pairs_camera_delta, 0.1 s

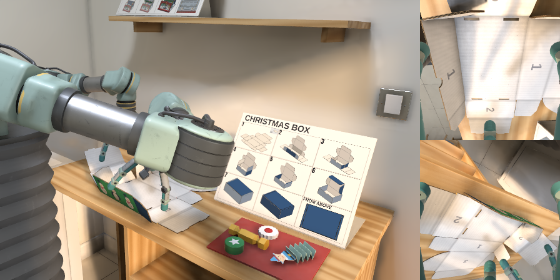R -173 119 934, -35 77 54, -72 -59 37, 142, tips 0 -81 147, 72 41 147, -71 41 147. L -264 50 1156, -3 95 31, 20 -30 93, 142, tips 0 82 147, 71 -41 147, -71 -41 147. Base. Camera 540, 3 -95 -31

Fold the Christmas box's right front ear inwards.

R: position x=-1 y=+2 z=+1 rotation rx=+0.6 ry=+0.1 rz=+0.5 thumb thumb_x=+0 thumb_y=+3 thumb_z=+0 index index_x=-3 index_y=-2 index_z=+0 middle middle_x=+2 middle_y=-1 middle_z=+0 | L: position x=+0 y=+3 z=+1 thumb thumb_x=+0 thumb_y=-4 thumb_z=+0 index index_x=-3 index_y=+2 index_z=+0 middle middle_x=+3 middle_y=+2 middle_z=+0
